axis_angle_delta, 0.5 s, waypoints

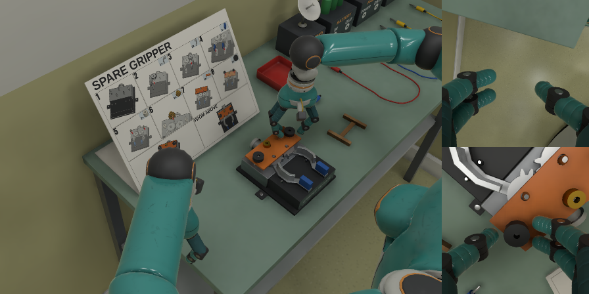R 498 -132 85, 0 0 -100, 67 74 0, 35, tips 0 -26 146, 12 25 147, -12 25 147. L 420 307 138, 0 0 -100, -98 -22 0, 40, tips 0 29 145, 12 -28 147, -12 -28 146. Base. Camera 79 566 915, 45 -48 -75, -71 -71 3

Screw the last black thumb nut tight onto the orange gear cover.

right position: 0.2 -0.1 0.0; rotation: 0.00 0.00 1.00 65.5; gripper: 3.5; thumb: 0.0 0.0 0.0; index: 0.0 0.0 0.0; middle: 0.0 0.0 0.0
left position: 0.0 0.0 0.0; gripper: 4.1; thumb: 0.0 0.0 0.0; index: 0.0 0.0 0.0; middle: 0.0 0.0 0.0
base: 0.0 0.0 0.0
